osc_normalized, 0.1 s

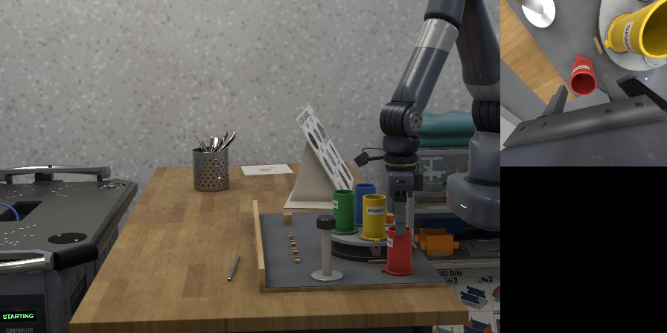R 361 227 115, -1 0 -100, -24 -97 0, 67. Base. Camera 752 1704 534, -5 -98 -19, -100 6 -3

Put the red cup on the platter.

[-0.003, 0.000, -0.040, 0.000, 0.000, 0.000, -0.23, 0.000, 0.000, 0.000]
